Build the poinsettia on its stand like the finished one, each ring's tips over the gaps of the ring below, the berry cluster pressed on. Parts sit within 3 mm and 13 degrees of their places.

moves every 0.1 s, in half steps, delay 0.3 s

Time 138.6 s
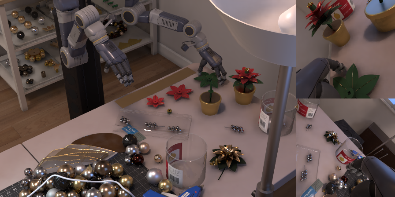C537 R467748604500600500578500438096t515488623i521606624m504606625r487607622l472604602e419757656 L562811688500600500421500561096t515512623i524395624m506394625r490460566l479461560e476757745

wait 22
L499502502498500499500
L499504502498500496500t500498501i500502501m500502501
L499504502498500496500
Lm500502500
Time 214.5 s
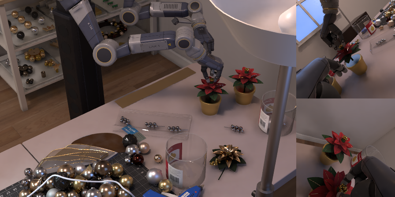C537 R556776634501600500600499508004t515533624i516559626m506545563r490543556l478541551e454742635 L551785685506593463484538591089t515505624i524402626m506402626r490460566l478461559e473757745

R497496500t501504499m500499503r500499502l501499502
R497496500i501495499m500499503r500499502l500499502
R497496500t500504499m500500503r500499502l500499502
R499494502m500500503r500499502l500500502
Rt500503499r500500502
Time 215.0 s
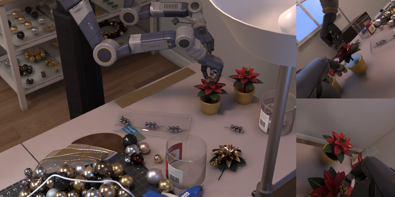C537 R556776635501600500600499508005t515532624i516560626m507544566r490542559l478540553e454742635 L551785685506593463484538591089t515505624i524402626m506402626r490460566l478461559e473757745

Rl501500501
Ri500495498m500500501r500500501l501500501
hold
Rt501504499m500500501r500500501
Rt501503499i501497499
Rt500501500i500499500
R497498500t500499500i500501500m500500499r500500499
Rt500497500i500502500
Rt500496500i500503500
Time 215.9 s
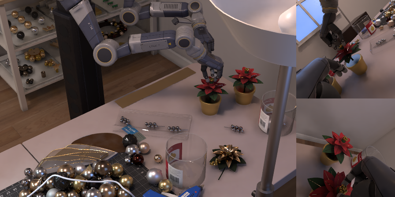C537 R556776635501600500600499508007t515530625i516560626m507544569r490541562l479540556e454742635 L551785685506593463484538591089t515505624i524402626m506402626r490460566l478461559e473757745

Rt500495500i499507500m500500501r500500501
Rt500495500i499509500m500500502r500500502l500500502
Rm500499503r500499503l500499503
Ri500503500m500499503r500499503
Rm500500502r500500502
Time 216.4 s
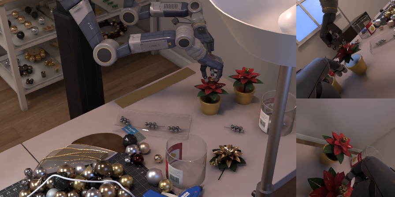C537 R556776635501600500600499508017t515524625i515569626m507544570r490541562l479540557e455742635 L551785685506593463484538591089t515505624i524402626m506402626r490460566l478461559e473757745

R497498500t500498500i500502500m500500502r500500502l500500501
R497496500t500492500i500507500
R498492499t500497500i500502500m499500502
R498484499t500491500i500509500
R497476500t500498500i500502500
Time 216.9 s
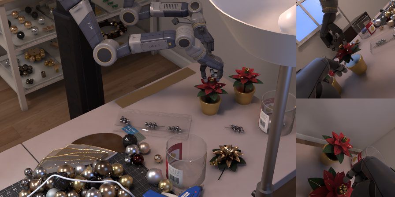C537 R556775635501600500600499508020t515522625i515572626m507543573r490541565l479539559e455742635 L551785685506593463484538591089t515505624i524402626m506402626r490460566l478461559e473757745

R494468500t501491500i500510500
R492464501t501498500i500502500
R487462499t500491500i500509500
R484462500t500495500i500504500
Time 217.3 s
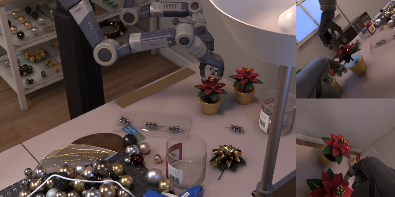C537 R556772634501600500600499508031t515515625i515579626m506543575r490540566l479539559e455741634 L551785685506593463484538591089t515505624i524402626m506402626r490460566l478461559e473757745

R477466499t500488499i500511499
R476472497t500483499i500515499
R483486498t500482498i500516498
Ri500510498
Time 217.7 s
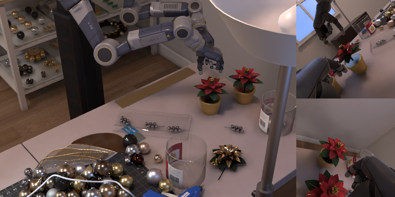C537 R554764634501600500600499508043t515507625i515587626m506543575r490540566l479539559e455741633 L551785685506593463484538591089t515505624i524402626m506402626r490460566l478461559e473757745

hold
R499498502t500499500
hold
hold
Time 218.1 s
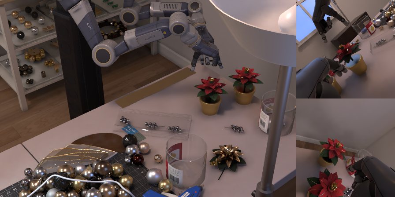C537 R551761634501600500600499508070t515488623i515603625m506543575r490540566l479539559e454742633 L551785685506593463484538591089t515505624i524402626m506402626r490460566l478461559e473757745

hold
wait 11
R491498498 L497496503
R484496497500502500500 L495494506502498501500i500499500m500499500
R473494492500506500500 L492490512503496500500
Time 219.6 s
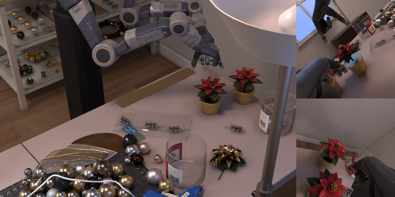C537 R551761634501600500600499508070t515488623i515604624m506543575r490540566l479539559e454741633 L551785685506593463484538591089t515505624i524402626m506402626r490460566l478461559e473757745

R461492490500510500500 L491484516503494500500t500501500i500498500m500498500
R451490489500512500500 L490480520504490501500
R444488488499514502500 L489478522506490502500t500502500i500498500m500498500
R437486484499516502500 L487474524506488502500
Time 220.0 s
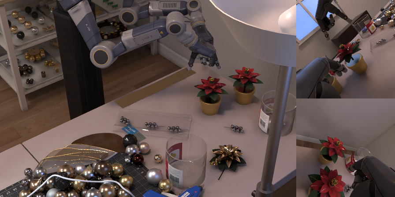C537 R546760632501600500600499504070t515488623i515604624m506543575r490540566l479539559e450744633 L550783687507593465481536591090t515506624i524400626m506401626r490460566l478461559e471756746

R431486482500518500500 L486472528507488504500t501502500i500499500m500498500
R426484481502520501500 L485468529509488502500
R425484482500520503500 L485468529509486502500t500502500i500498500m500498500
R425484482499518502500 L484470531507486504500
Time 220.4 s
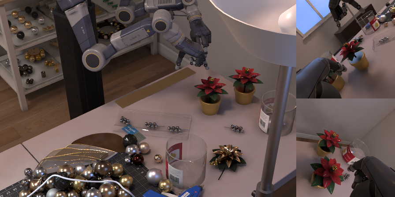C537 R532757629501600500600499492070t515488623i515604624m506543575r490540566l479539559e441749636 L548777693508595470473531591095t515508624i524398626m506399626r490460566l478461559e467755747

R424484481499518502500 L485470532507486504500t500502499i500498499m500498499
R426484481500518503500 L486470531507486501500t500501500m500498500
R431486482502518501500 L486472528507488501500t500501500i499498500m500498500
R435488483502518501500 L487474524506488502500
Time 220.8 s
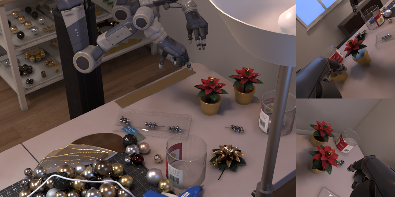C537 R516754625501600499597499477070t515488623i515604624m506543575r490540566l479539559e433753641 L545771700509597476462525589096t515510623i524397625m506397625r490460566l478461559e463754749

R441488485500516503500 L489476522506490502500t500501500i500499500m500499500
R450488488499512502500 L490480520506492502500t500501500
R460490491499510502500 L491484519505492504500
R470494495 L494488513503494503500
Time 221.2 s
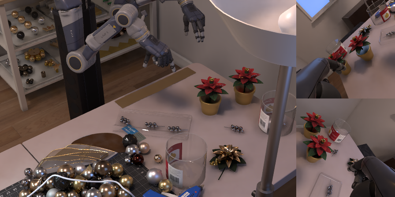C537 R502751621500600500593500464070t515488623i515604624m506543575r490540566l479539559e426755646 L542765706510598482454520586096t515511623i524395624m506395625r490460566l478461559e460753749

R481498497502504501500 L496492507
R490500499 L497496503
hold
hold
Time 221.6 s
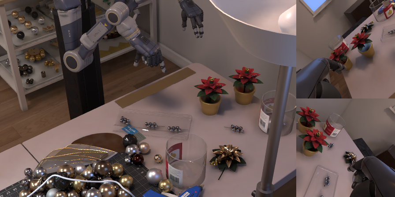C537 R495750619500600500591500459070t515488623i515604624m506543575r490540566l479539559e424756648 L541762709509598485450517585096t515512623i524395624m506394625r490460566l478461559e460754749

hold
hold
hold
hold
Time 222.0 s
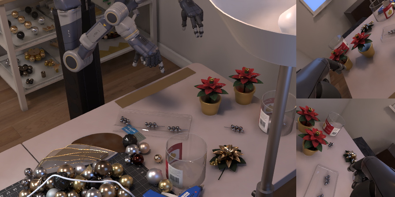C537 R495750619500600500591501459070t515488623i515604624m506543575r490540566l479539559e424756648 L541762709509598485450517585096t515512623i524395624m506394625r490460566l478461559e460754749

hold
hold
hold
hold
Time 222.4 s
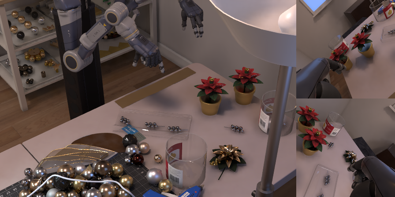C537 R495750619500600500591501459070t515488623i515604624m506543575r490540566l479539559e424756648 L541762709509598485450517585096t515512623i524395624m506394625r490460566l478461559e460754749

done
